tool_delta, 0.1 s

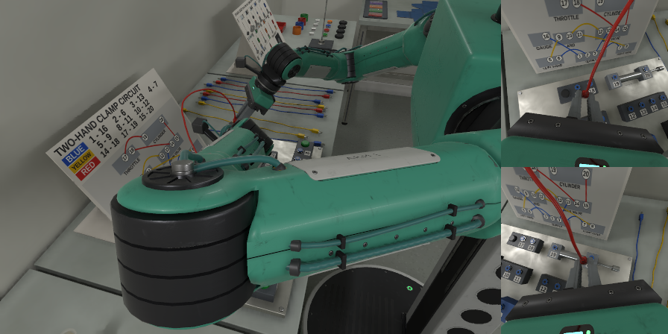R -36 528 826, -58 81 -8, -15 -1 99, 12. L -99 531 576, -45 80 39, 66 0 75, 12. Base. Camera 684, 0 65 76, 100 1 0

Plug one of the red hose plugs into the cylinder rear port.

R500501501501500500488 L500500500500500500488 B499509500
